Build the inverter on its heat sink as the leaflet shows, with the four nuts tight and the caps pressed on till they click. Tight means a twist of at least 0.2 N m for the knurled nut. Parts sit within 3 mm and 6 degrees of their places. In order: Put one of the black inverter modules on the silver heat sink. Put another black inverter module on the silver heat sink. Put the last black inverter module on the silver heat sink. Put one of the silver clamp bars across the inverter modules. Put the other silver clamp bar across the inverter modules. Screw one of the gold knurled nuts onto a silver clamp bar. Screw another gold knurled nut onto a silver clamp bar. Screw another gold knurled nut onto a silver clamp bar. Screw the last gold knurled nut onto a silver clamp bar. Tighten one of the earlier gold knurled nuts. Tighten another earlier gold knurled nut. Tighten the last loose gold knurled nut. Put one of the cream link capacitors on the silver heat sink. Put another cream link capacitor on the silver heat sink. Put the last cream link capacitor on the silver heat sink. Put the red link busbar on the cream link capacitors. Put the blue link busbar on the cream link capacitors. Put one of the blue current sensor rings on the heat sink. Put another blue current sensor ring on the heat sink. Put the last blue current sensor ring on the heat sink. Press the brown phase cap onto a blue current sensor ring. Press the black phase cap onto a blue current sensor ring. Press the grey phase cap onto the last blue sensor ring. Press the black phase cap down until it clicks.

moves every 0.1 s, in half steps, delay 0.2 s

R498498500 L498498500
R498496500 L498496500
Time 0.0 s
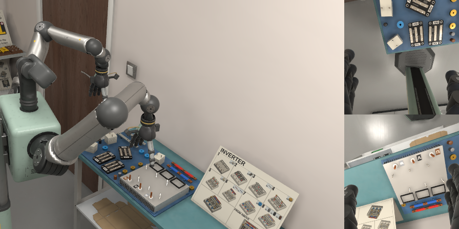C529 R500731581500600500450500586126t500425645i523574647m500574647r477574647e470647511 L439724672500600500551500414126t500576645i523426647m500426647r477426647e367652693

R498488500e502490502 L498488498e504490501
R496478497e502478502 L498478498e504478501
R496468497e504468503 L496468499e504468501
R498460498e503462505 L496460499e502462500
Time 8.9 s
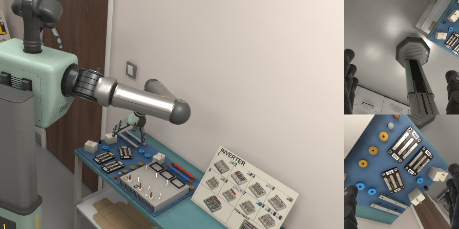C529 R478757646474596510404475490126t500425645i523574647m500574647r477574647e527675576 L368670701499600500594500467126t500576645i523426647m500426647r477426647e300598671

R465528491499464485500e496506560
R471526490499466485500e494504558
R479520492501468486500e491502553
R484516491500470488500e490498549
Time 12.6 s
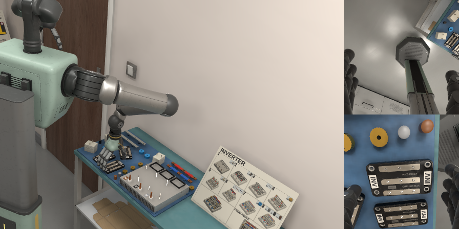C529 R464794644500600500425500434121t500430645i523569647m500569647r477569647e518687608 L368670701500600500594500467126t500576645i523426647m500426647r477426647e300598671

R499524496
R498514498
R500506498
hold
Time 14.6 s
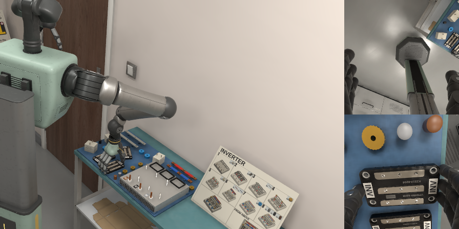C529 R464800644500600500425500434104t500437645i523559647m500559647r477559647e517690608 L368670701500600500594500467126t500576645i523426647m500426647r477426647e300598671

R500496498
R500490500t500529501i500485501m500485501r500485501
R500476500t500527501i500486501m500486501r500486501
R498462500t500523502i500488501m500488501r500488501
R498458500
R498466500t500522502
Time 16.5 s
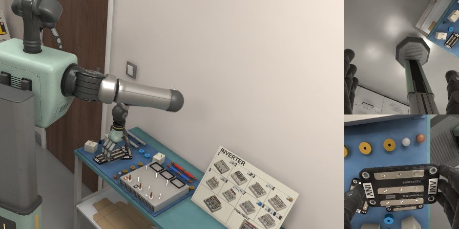C529 R471776639500600500425500434104t500437645i523559647m500559647r477559647e525675595 L368670701500600500594500467126t500576645i523426647m500426647r477426647e300598671

R581490435500498500500
R578492436
R580494437498498500500
R580498437
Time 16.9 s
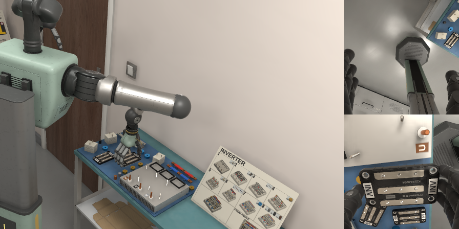C529 R489774626500600500426500433104t500437645i523559647m500559647r477559647e528669570 L368670701499600500594500467126t500576645i523426647m500426647r477426647e300598671

R580500437500498498500
R583502435
R578504438500498500500
R578506438500498500500e479484443
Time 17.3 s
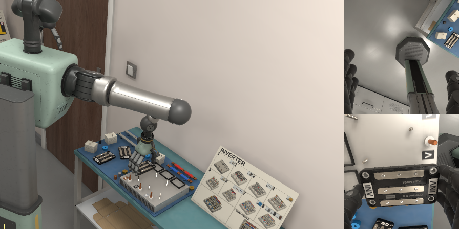C529 R507774612500600500427500431104t500437645i523559647m500559647r477559647e524662550 L368670701499600500594500467126t500576645i523426647m500426647r477426647e300598671

R571506443e481488453
R559510451500498498500e486494469 Le504498501
R542512466
R522512480
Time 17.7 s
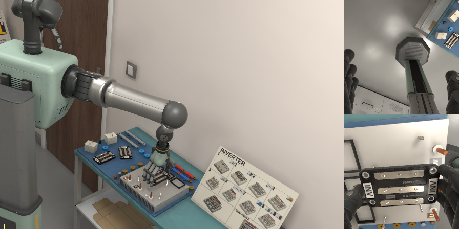C529 R524776599500600500428500431104t500437645i523559647m500559647r477559647e520659539 L368670701499600500594500467126t500576645i523426647m500426647r477426647e300598671

R508508491
R498504498
hold
hold
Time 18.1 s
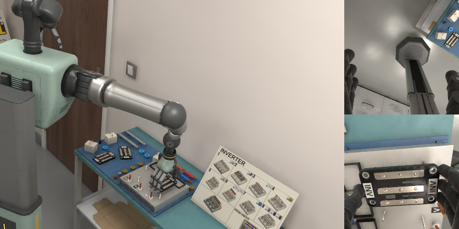C529 R529779596500600500429500430104t500437645i523559647m500559647r477559647e520659539 L368670701499600500594500467126t500576645i523426647m500426647r477426647e300598671

R498496498
hold
R498498500
R496500501
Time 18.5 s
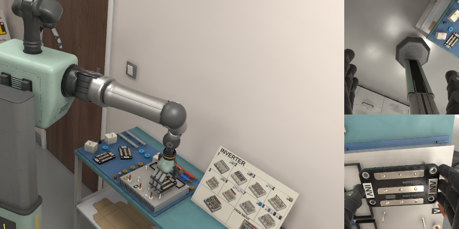C529 R529779595500600500428500430104t500437645i523559647m500559647r477559647e520659539 L368670701499600500594500467126t500576645i523426647m500426647r477426647e300598671

R496504501
R496506501
R498508502
R498508500
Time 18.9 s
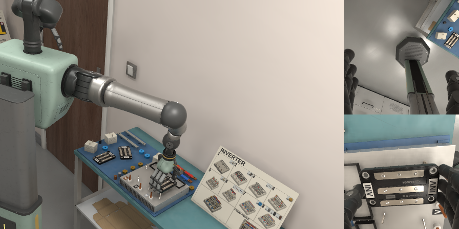C529 R529781596500600500429500430104t500437645i523559647m500559647r477559647e520659540 L368670701499600500594500467126t500576645i523426647m500426647r477426647e300598671

hold
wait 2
R496498499
hold
R498506500
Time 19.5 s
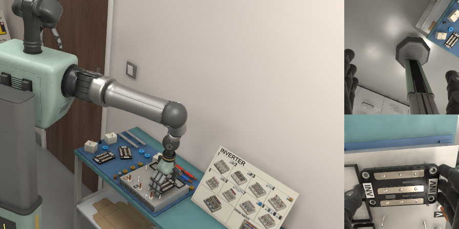C529 R529782596500600500428500430104t500437645i523559647m500559647r477559647e521660541 L368670701499600500594500467126t500576645i523426647m500426647r477426647e300598671

R498516500
R496522497
R498522498
R498516500
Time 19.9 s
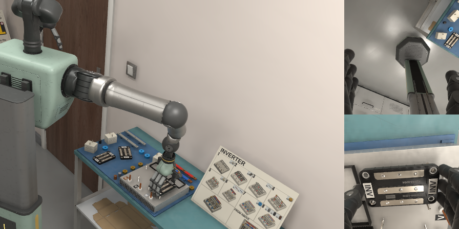C529 R529786596500600500428500430104t500437645i523559647m500559647r477559647e522661543 L368670701499600500594500467126t500576645i523426647m500426647r477426647e300598671

R496510499
hold
hold
hold
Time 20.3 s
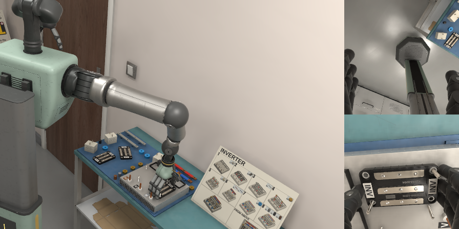C529 R529789596500600500428500430104t500437645i523559647m500559647r477559647e522662545 L368670701499600500594500467126t500576645i523426647m500426647r477426647e300598671

hold
R498498500t500517502i500491501m500491501r500492501
Rt500506501i500497500m500497500r500497500
Rt500499500i500501500m500501500r500501500
hold
Ri500501500m500501500r500501500
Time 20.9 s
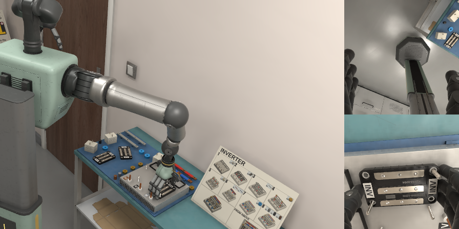C529 R529789596500600500428500430107t500435645i523560647m500560647r477560647e522662545 L368670701499600500594500467126t500576645i523426647m500426647r477426647e300598671

Rt500499500
Rt500497500i500503500m500503500r500503500
Rt500495500i500505500m500505500r500505500
Rt500497500
Rm500504500r500503500
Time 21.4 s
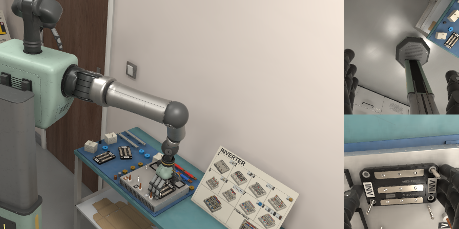C529 R529789596500600500428500430112t500433645i523564647m500562647r477563647e522662545 L368670701499600500594500467126t500576645i523426647m500426647r477426647e300598671

Ri500501500m500505499
Rm500506499
Rt500497499m500507498
Rm500507498
Rm500508498
R496494497t500496498m500509497
R496488497
R496472497m500510497
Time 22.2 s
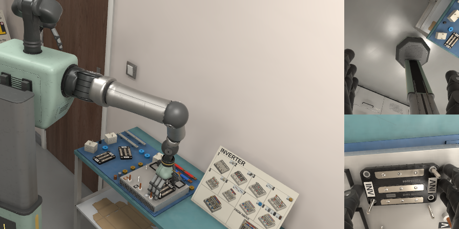C529 R529789596501600500428501430113t500433645i523566647m500563648r477566647e522662545 L368670701499600500594500467126t500576645i523426647m500426647r477426647e300598671

R496456499
R489446506t500500501
R476444516t500500501i500502500m500507498r500502500
R459454530t500499501i500503500m500505499r500503500
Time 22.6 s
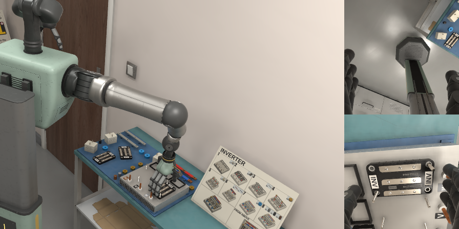C529 R528781597500600500429500430122t500430644i523566647m500570646r477566647e520659540 L368670701499600500594500467126t500576645i523426647m500426647r477426647e300598671

R444472546m500498501r500502500
R433486560m500495502
R426494564
R422496564500500502500
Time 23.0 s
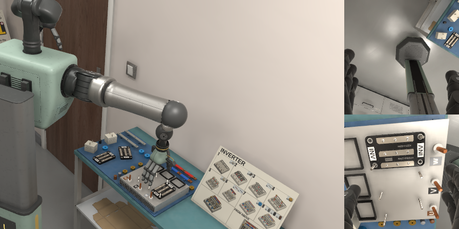C529 R517774606501600500428501430125t500429645i523569647m500572646r477569647e522660545 L368670701499600500594500467126t500576645i523426647m500426647r477426647e300598671

R417496565
R420496563e520526594
R417496565e516524603
R419496567e508524614
